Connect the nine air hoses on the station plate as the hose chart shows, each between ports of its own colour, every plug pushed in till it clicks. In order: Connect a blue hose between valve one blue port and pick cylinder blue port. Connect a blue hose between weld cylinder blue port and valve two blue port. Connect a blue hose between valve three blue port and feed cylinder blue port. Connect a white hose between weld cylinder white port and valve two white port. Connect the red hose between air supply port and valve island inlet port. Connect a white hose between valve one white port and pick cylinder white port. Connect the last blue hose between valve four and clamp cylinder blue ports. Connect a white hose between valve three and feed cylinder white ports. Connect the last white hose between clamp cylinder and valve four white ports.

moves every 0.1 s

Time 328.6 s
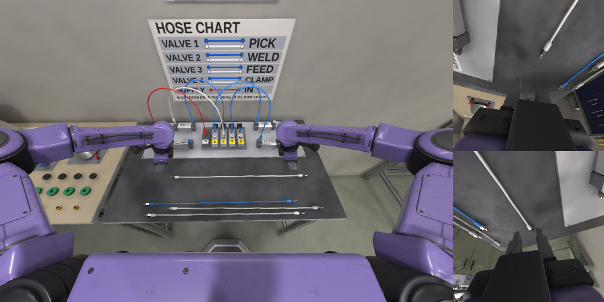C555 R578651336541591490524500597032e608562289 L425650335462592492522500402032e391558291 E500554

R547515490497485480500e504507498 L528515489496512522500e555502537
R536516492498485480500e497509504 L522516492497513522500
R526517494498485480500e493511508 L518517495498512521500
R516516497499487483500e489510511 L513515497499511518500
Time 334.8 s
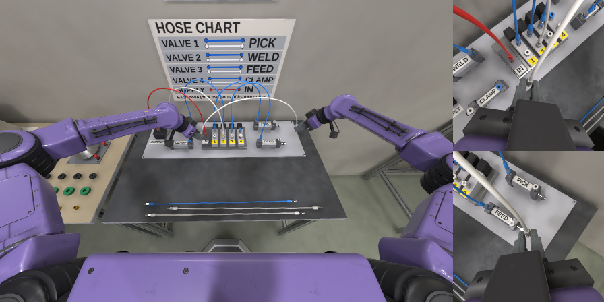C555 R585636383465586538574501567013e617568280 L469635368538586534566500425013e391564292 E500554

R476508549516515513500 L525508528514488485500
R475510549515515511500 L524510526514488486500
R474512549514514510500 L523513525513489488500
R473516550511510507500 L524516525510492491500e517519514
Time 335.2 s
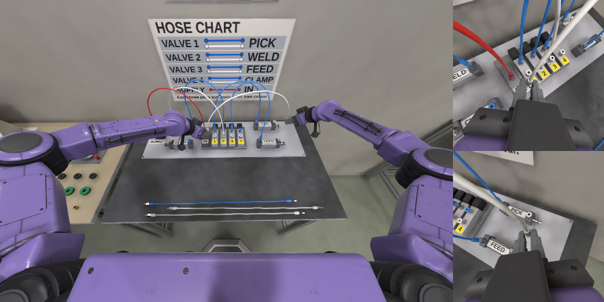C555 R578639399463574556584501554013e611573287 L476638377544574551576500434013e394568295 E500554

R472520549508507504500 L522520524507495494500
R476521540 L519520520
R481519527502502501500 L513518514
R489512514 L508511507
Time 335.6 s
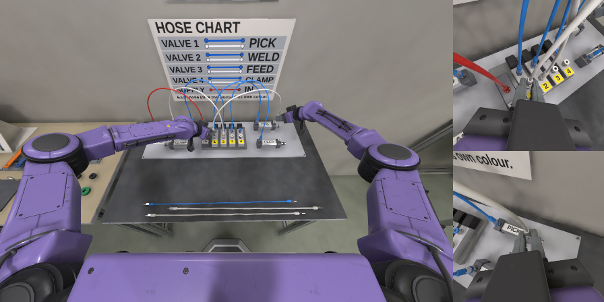C555 R571645411463570561586501551013e599581296 L482644383546570555577500437013e400573298 E500554

R494506505 L504505502
hold
hold
hold
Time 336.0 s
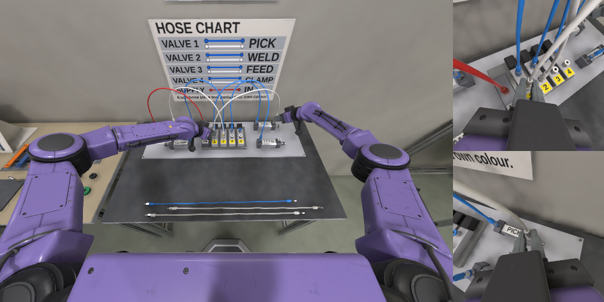C555 R570646412463569562586501551013e596583298 L483644384545570556578500437013e401574300 E500554

hold
hold
hold
R499499500
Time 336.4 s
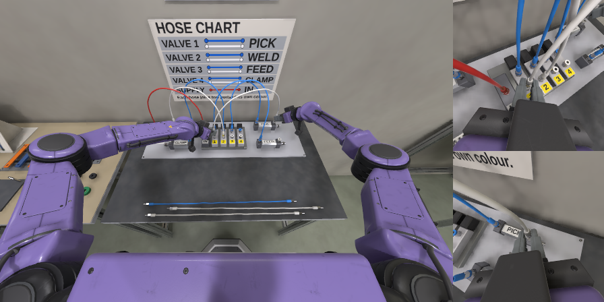C555 R570647412463570562586501551013e596583298 L483645384545570556578500437013e402574300 E500554

hold
hold
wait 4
R500501500 L500501499
R500503500 L500502499
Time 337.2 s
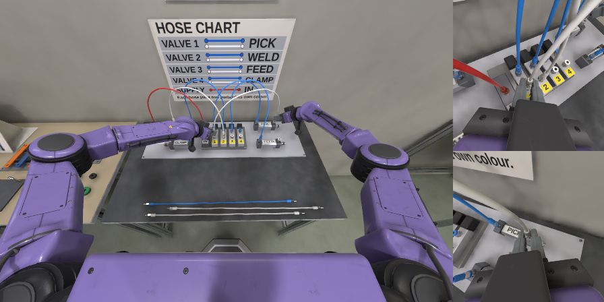C555 R570647412463570562586501551013e595583298 L483645384545570556578500437013e402574300 E500554

R500505499 L500504498500501500500
R500507499 L500505499
R500507499500500499500 L500506499
R500507500 L500507499
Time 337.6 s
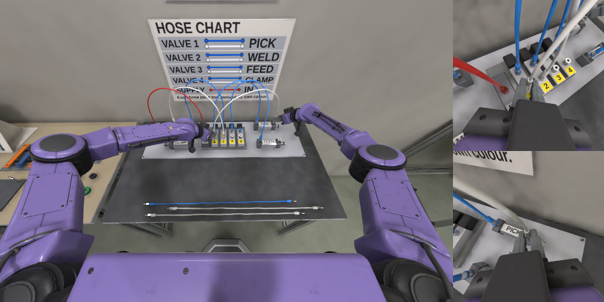C555 R570649412463570562586500551013e595584298 L483646383546570555577500436013e402575300 E500554

R500507500 L500507500
R501507500 L500507500
R501508499 L499508500
R501509499 L499509499
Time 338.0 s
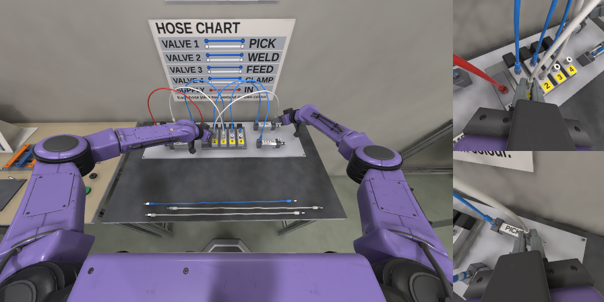C555 R570650413463569562586500551013e594585299 L483648384546569556577500436013e402576300 E500554

R501511500 L499511500
R501511500 L500511500
R500511500 L500511500
R500513500 L500513500
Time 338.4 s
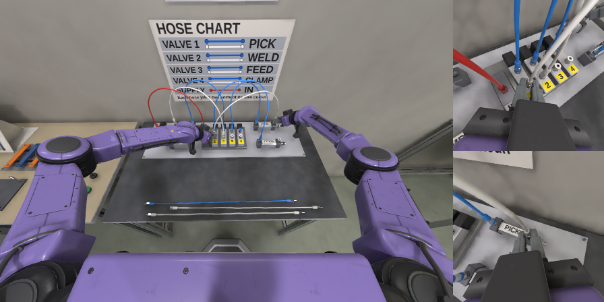C555 R570652413463568563586500550013e594587300 L483649384547568556577500436013e403577301 E500554

R500514500 L499514500
hold
hold
hold
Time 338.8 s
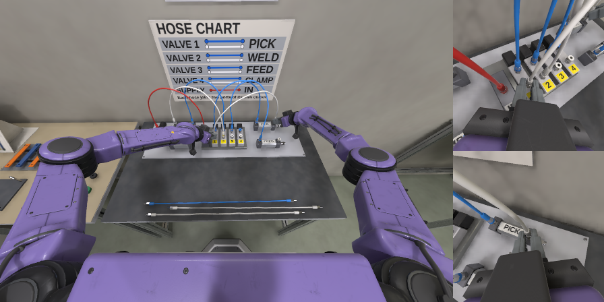C554 R570653413463568563586500550013e593587300 L483650385547568557577500436013e403578301 E500554

hold
hold
R501505500 L500505500
R501501500498500499514 L500502500498500502514
R501500499498500499513 L500501500498500502513
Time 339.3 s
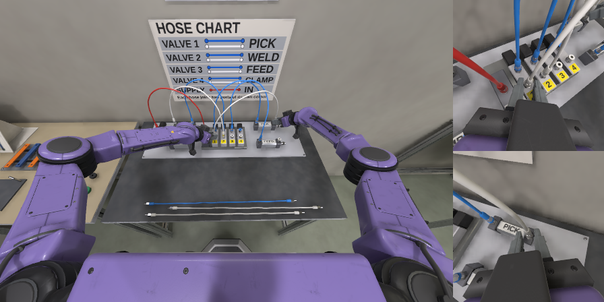C555 R570653412464569562586500550027e593587299 L483651384546569556577500436027e403578300 E500554

R500498500
hold
R500496498 L499497498
R503494493498499499500 L496495495499500501500
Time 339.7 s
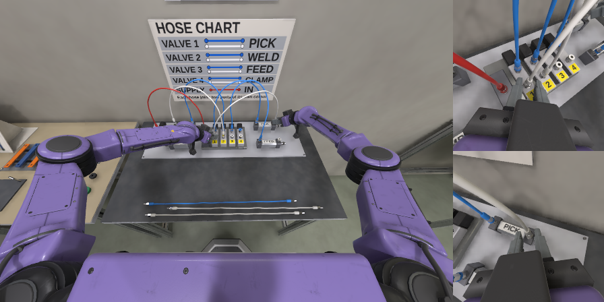C555 R570652412464570562586500550026e594586299 L483650383546570555577500436026e403577300 E500554

R507492488496498498500e515491494 L493492493497500502500
R512490480491495494500 L490490489493500505500
R515489473487492491500 L488489485490500508500
R517488467483490488500 L486489482488501510500
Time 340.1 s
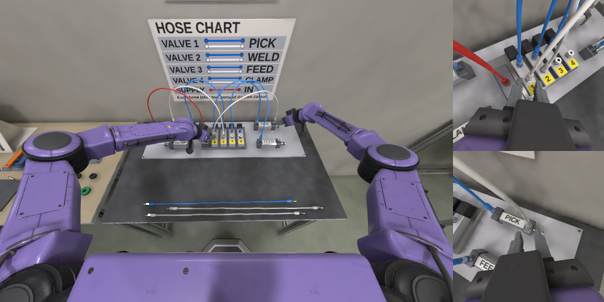C555 R573649405465578553583500555026e598581297 L479647380541576550577500436026e401572299 E500554

R518490463482489487500 L484491479486502511500e496483497
R519491460481488486500 L482492477486504512500e495486496
R520493456481487485500 L479493474485507513500e493489495
R520493451482487484500 L477494470485510513500
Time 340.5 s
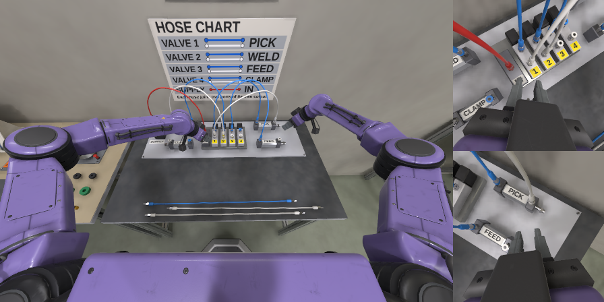C555 R579646392473591532575499566026e602574295 L473644372532588536574500433026e399567298 E500554

R519494446483487484500 L474494467486511513500
R517496441483487483500e519479484 L470496463486512514500
R515497437483487483500e520481481 L466497459486512515500
R512498434484487482500e520482480 L462498456486513516500
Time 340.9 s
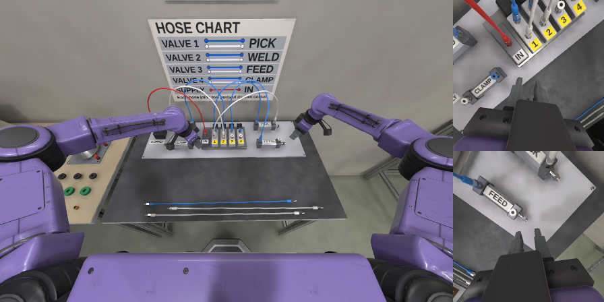C555 R585645374488599512565499576026e609567290 L464643361522596519564500424026e395564295 E500554

R509498432485487482506e520483478 L460499452487513516506
R505499430486486481500 L457502448487513517500
R502500428487486481500 L454503445488513517500
R498502427487486481500 L452504443488513518500
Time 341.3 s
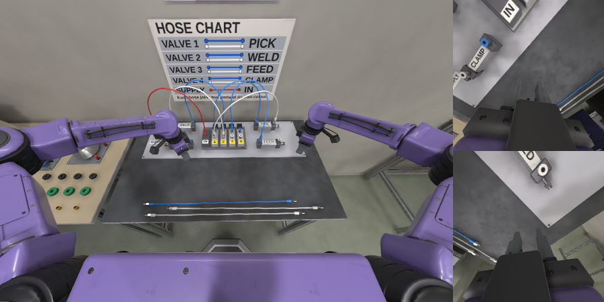C555 R587645351508600497553498585032e615561282 L450644344505600504553500415032e389560290 E500554

R494503427488486480500e509489486 L451505441489513519500e481493479
R490505429489485480500e504491492 L451507440489513520500e481496479
R487507431490485480500e499491498 L451508440490513520500
R484508434491485480500e492490507 L452509441490513521500
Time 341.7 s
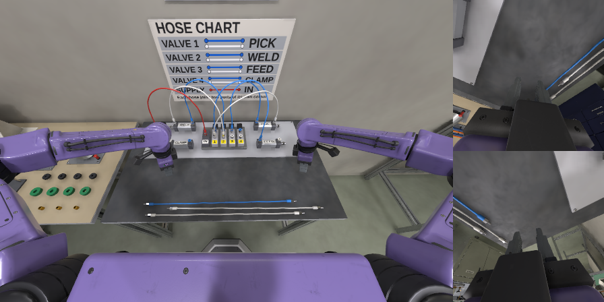C555 R584646331527596490540499592032e617558278 L436645328487599495541501409032e383558283 E500554

R482510438492485480500e485490515 L454510443491513521500
R481511443493485480500e476489524 L458512447492514522500
R482514449494485481500e469492530 L461514452493514522500
R483515457495485482500e462496535 L467515459494514523500
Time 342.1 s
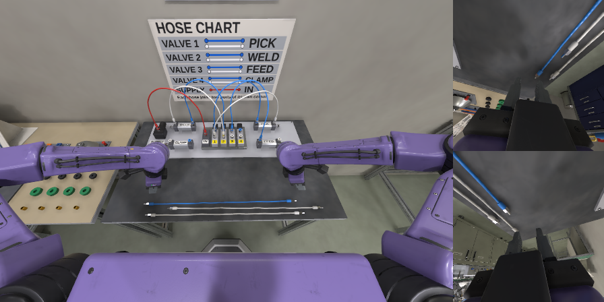C555 R578650311552585490522499598032e611554284 L421650308460591490525500403032e379558278 E500554

R484517465496485483500e457501537 L472517466494514523500
R487519474497485484500e455507536 L479519474495514523500
R489520481498486486500e457512532 L484520481496513522500
R492519488499488489500 L489517488498512519500
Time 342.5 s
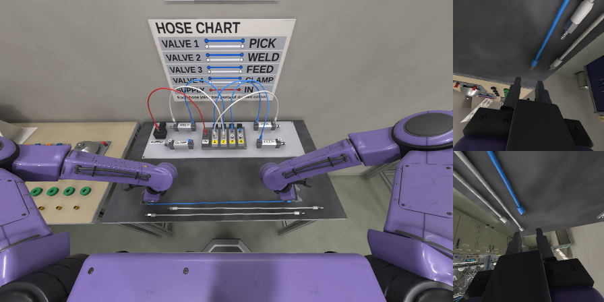C555 R574656302567574497505499600032e598556296 L414656300438578493510500401032e385558285 E500554

R495515493500490493500 L494513493499509515500
R497510496500493496500 L497508496499506509500
hold
hold
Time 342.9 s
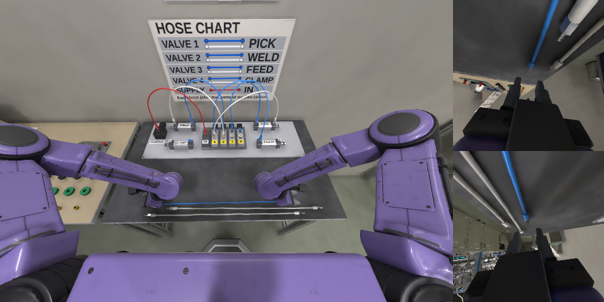C555 R572660301571570502497499600032e591559300 L412659299429571497503499400032e392560292 E500554

L500501500
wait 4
R501500500
hold
hold
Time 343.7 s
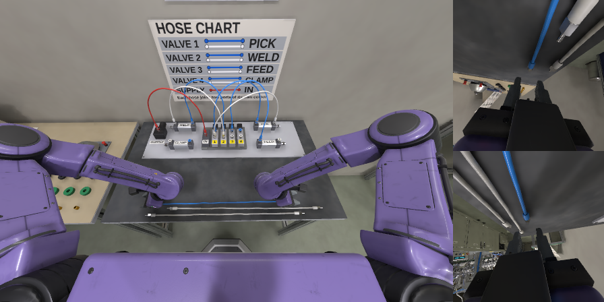C555 R573660301571570502497499600032e591559300 L413659299430571497503499400032e393560293 E500554

hold
R500506502500501500495 L500506499
R499512503 L500513499501499501500
R499518503 L500519499
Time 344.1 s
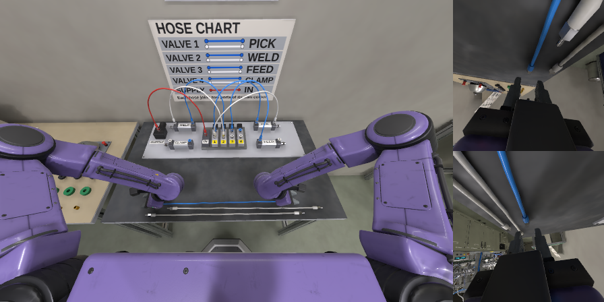C555 R573662301571570502498499600027e590560301 L413661299429570497504500400032e393561294 E500554

R499520502 L500521500
R500518501e497516503 L500518500e503515504
R500514500 L501514499
R500509500 L501509499
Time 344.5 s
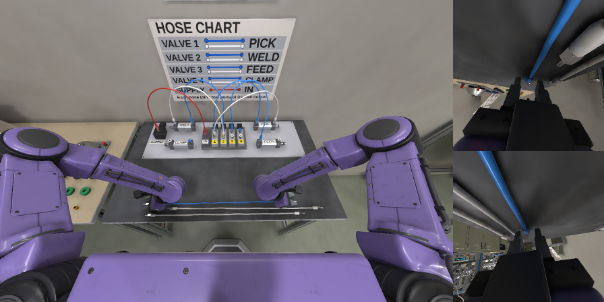C555 R573667302571570502498500600027e589565302 L413667298429570497504500400032e395565295 E500554

R500506500 L500506499
hold
L500502500
R500501500500500500473 L500501500500500500468
